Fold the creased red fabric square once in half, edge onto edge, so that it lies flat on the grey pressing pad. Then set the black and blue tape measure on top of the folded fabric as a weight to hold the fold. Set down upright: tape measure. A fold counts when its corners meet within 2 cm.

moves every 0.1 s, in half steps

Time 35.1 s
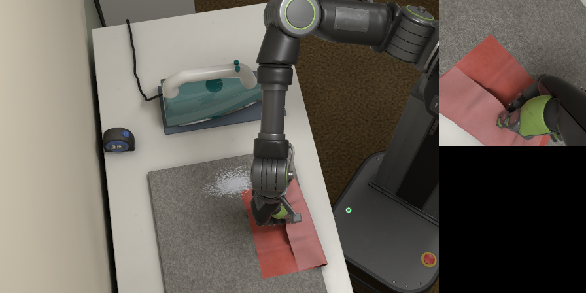C563 R526852385564575515427566482000t524542613i524557611m506550570r488546564l474544558e527763452

R483506496
hold
hold
hold
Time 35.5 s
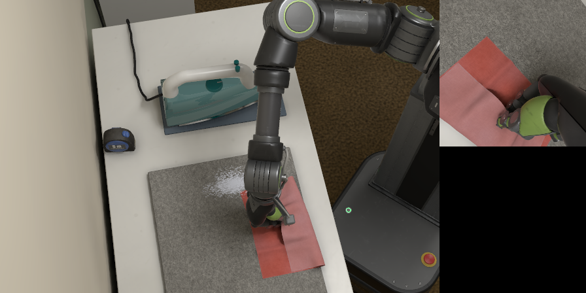C563 R525853385565574515428567483000t524542613i524557611m506550570r488546564l474544558e527764451

hold
hold
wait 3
R490502498500500503500
R479504498500500506500
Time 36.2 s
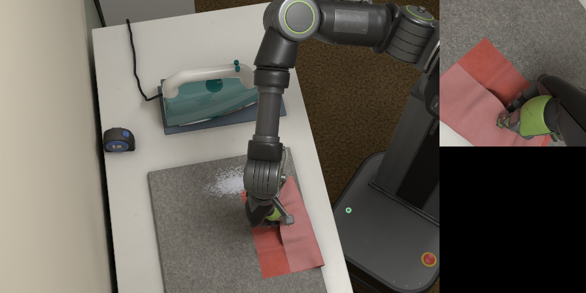C563 R523853385564575515427566483000t524542613i524557611m506550570r488546564l474544558e527764451

R473504497500500506500
R472504496498500507500
R472504496498500507500
R472504496497500508500
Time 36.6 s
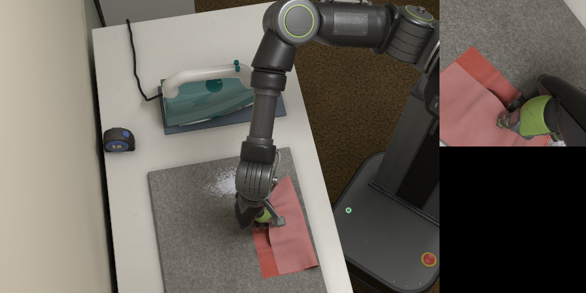C563 R518854384561578515425563482000t524542613i524557611m506550570r488546564l474544558e527765450

R475504496498500510500
R479502498498500510500
R487500498
hold
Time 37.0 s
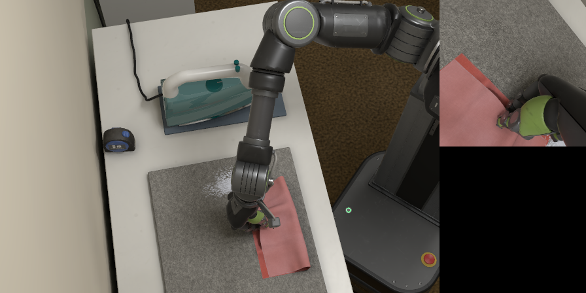C563 R513855383557581514421559481000t524542613i524557611m506550570r488546564l474544558e527765449

R500498500
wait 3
R494498497
R486498496
R489498497
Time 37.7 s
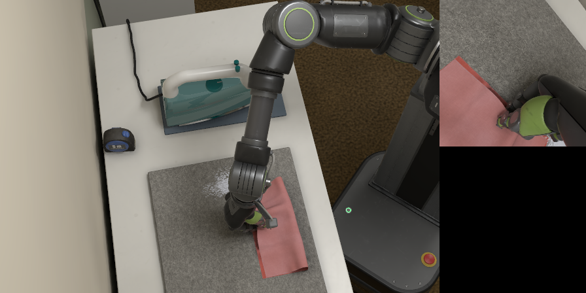C563 R511855383557581514421559481000t524542613i524557611m506550570r488546564l474544558e527765448

hold
hold
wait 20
Rt498501500i500499500
Rt490491500i494510502
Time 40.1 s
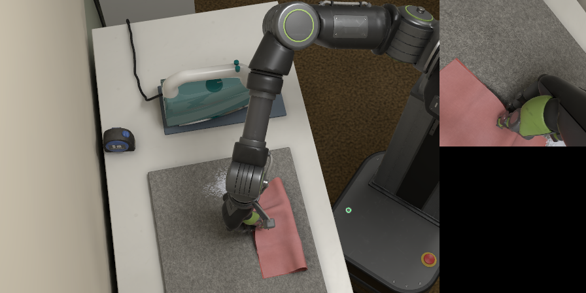C563 R511855383557581514421559481000t524541614i524557611m506550570r488546564l474544558e527765448

R503496500t488485499i492517502
R503494500t491486499
R500492500t498493499i497507500
R486492496498500504500t502499500i499500500
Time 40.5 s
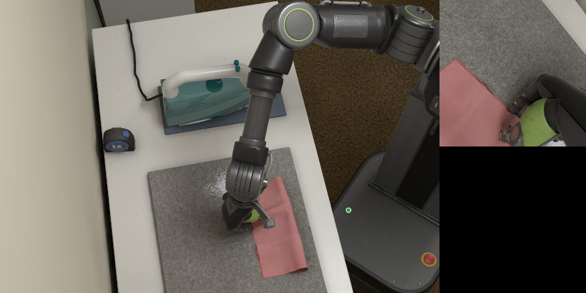C563 R510854383557581514421558481016t514529613i518571613m506550570r488546564l474544558e527765448

R474488492498500510500i500498500
R472480490498500515500
R479470489495500521500
R492460488493500525500
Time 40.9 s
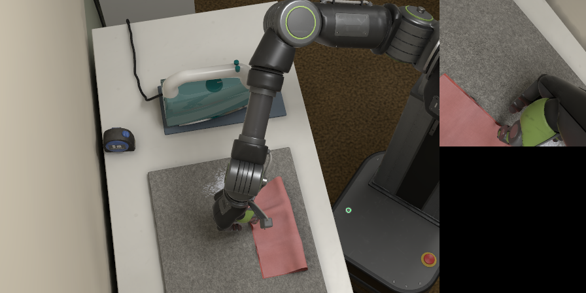C563 R504850380547588511415548480014t516530613i518570613m506550570r488546564l474544558e528763448

R508456488494500527500
R545466481495500524500
R578478473495500521500
R598488468495500518500
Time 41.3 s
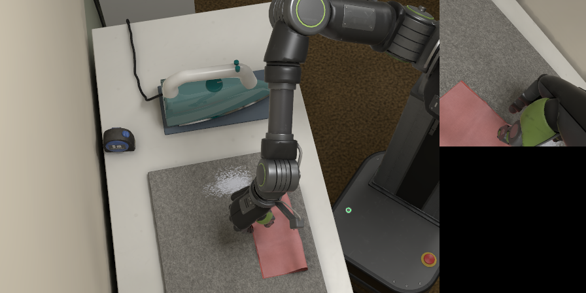C563 R514844376532594507408533478014t516530613i518570613m506550570r488546564l474544558e530756449

R606492469498500515500
R609496469498500513500
R606496469496500514500
R601498471496500514500
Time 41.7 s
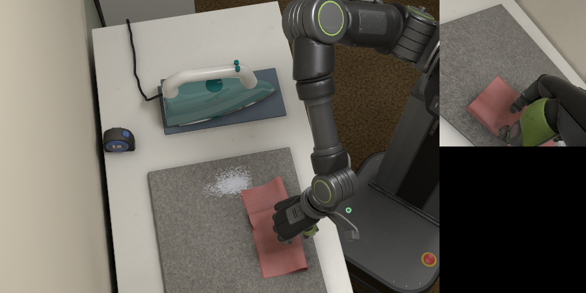C563 R532844370523597506406524477014t516530613i518570613m506550570r488546564l474544558e536749439

R590498475497500511500
R570498480498500507500
R549498485498500504500
R526498493
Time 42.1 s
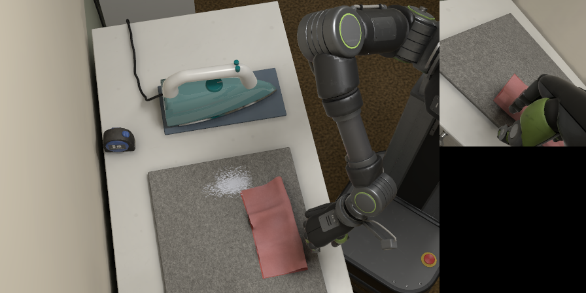C563 R547844366517599504404517477014t516530613i518570613m506550570r488546564l474544558e542747429

hold
hold
hold
Rt500499500i500502500m500500501
Rt500493501i501509500m500500510r500498504
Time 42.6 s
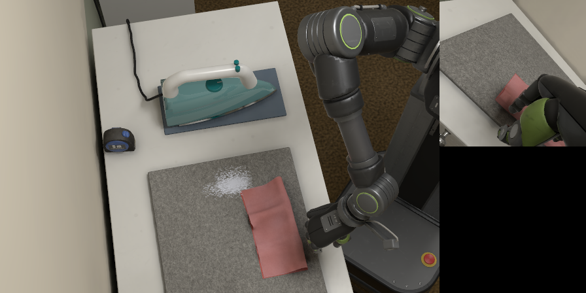C563 R548844366517598504404517477014t516530613i518570613m506550570r488546564l474544558e543746429

Rt500481502i503520499m499507528r500498523l500499511
Rt500473501i503527497m499530541r499518543l499509530
Rt500474499i505521497m500545535r499544544l496534537
Ri505516497r500552526l496552523
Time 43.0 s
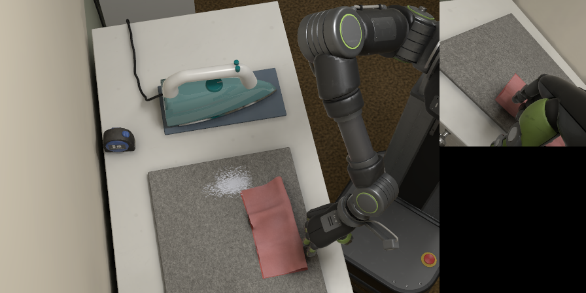C563 R548844366517598504404517477059t516507615i521593612m505572611r487558606l473550587e542746429

Rm502528504r502540506l497545506
Rm501515499r502519497l500523496
Rr501509498l501508496
R499508499r500506498l500505497
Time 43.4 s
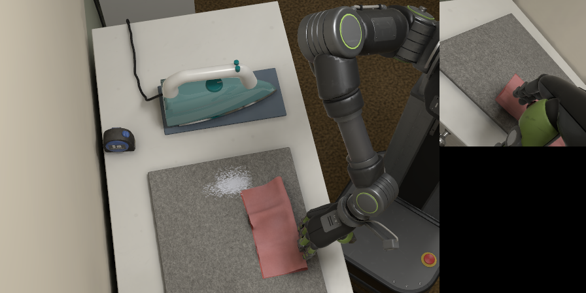C563 R548844366517598504404517477083t516498613i525598610m506601615r489598611l471593593e542746429

R492520497l500504498
R486532496l500501500
R489538497l501500500
R497538500l500501500
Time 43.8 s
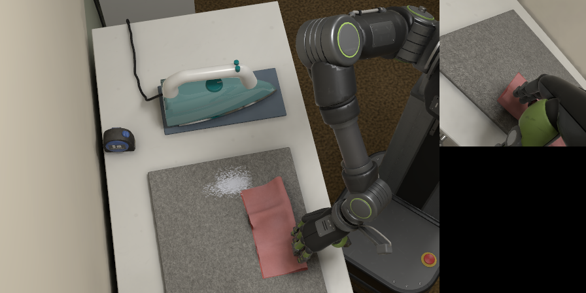C563 R545848365517598504404518477083t516498613i525599610m506602615r488602610l471597591e542749426

R507530502
R511524503
R513522502
R510518502
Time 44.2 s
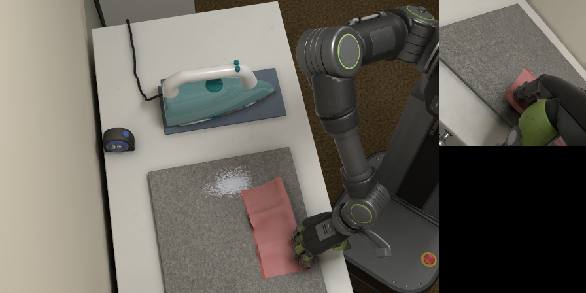C563 R547855365517598504404517477083t516498613i525599610m506602615r488602610l471598590e542752423

hold
R504494502
R501474501
R498454510m500499500
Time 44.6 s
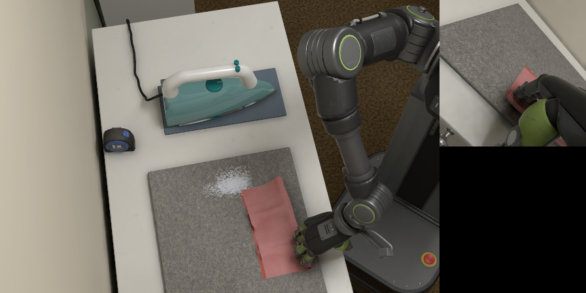C563 R547854365517599504404517477083t516498613i525599610m506603614r488602610l471598590e542751424

R493442528502500496500
R484448554502500493500
R473470581502500490500
R468490596503500489500
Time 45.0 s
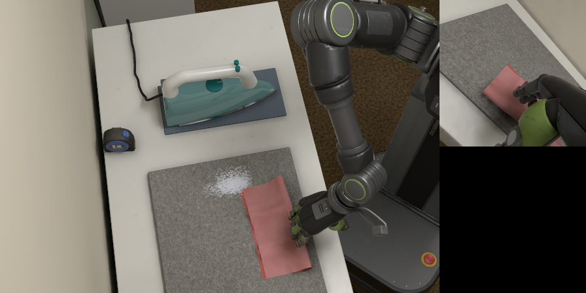C563 R544845375521598505405521477083t516498613i525599610m506602614r488602610l471598590e539746438

R465496602505500488500e477502615
R467496597505500488500e487508617
R471496591505500488500
R479498575505500490500
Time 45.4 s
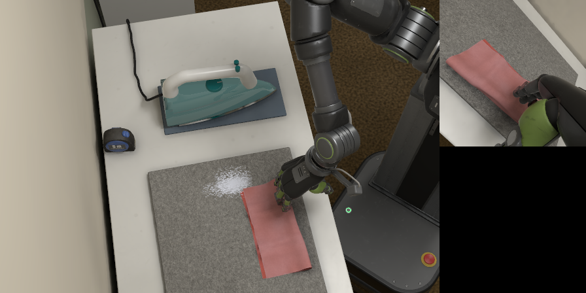C563 R537844395530595506407530478083t516498613i525599610m506602614r488602610l471598590e535748462

R486500556505500493500
R490500533
R496498514501500499500
hold
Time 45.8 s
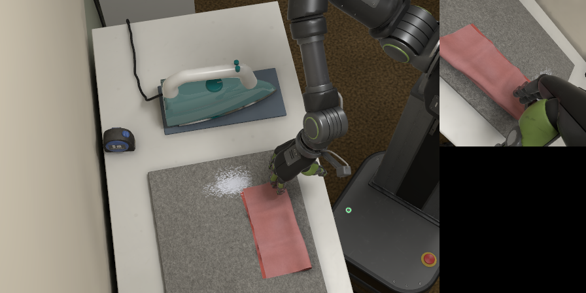C563 R535844403533594508408534478083t516498613i525599610m506602614r488602610l471598590e536749472

hold
R500500500
R500502500
R506516500
